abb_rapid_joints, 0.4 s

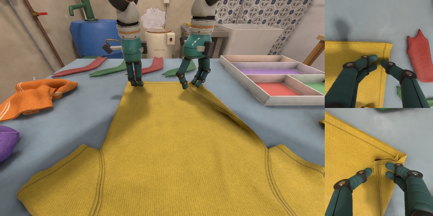R joints 94 34 -97 66 -78 68 -71, 548 -98 29, -1 1 -100, 49 -87 -2, 30, tips 0 -24 145, 12 23 146, -12 23 146. L joints 100 30 -111 66 -74 54 52, 579 86 23, 15 0 -99, 99 0 15, 6, tips 0 12 146, 12 -11 147, -12 -11 146. Torso joints 484. Base. Head 0 41. Camera 192 0 228, 75 0 -66, 0 -100 0
T_ROB_R: MoveAbsJ [93.7,33.7,-96.9,65.9,-77.7,68.0,-70.9], vmax, fine, tool0;
T_ROB_R: g_MoveTo 30.0;
T_ROB_R: Set_thumb [0.0,-24.5,145.2];
T_ROB_R: Set_index [11.5,22.6,146.1];
T_ROB_R: Set_middle [-11.5,22.6,146.2];
T_ROB_L: MoveAbsJ [100.4,29.9,-111.0,65.7,-74.5,54.4,52.3], vmax, fine, tool0;
T_ROB_L: g_MoveTo 6.0;
T_ROB_L: Set_thumb [0.0,12.2,145.5];
T_ROB_L: Set_index [11.5,-10.7,146.5];
T_ROB_L: Set_middle [-11.5,-11.0,146.2];
Set_torso [484.1];
Set_base [0.0,0.0,0.0];
Set_head [-0.1,41.2];

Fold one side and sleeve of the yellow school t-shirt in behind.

T_ROB_R: MoveAbsJ [93.1,33.2,-97.1,65.4,-78.0,67.5,-70.8], vmax, fine, tool0;
T_ROB_R: Set_thumb [0.0,-25.3,145.9];
T_ROB_R: Set_index [11.5,22.5,146.2];
T_ROB_R: Set_middle [-11.5,22.5,146.2];
T_ROB_L: MoveAbsJ [100.0,29.6,-111.1,65.4,-74.7,54.1,52.4], vmax, fine, tool0;
T_ROB_L: g_MoveTo 6.3;
T_ROB_L: Set_thumb [0.0,12.5,145.6];
T_ROB_L: Set_index [11.5,-10.9,147.0];
Set_head [-0.1,41.3];
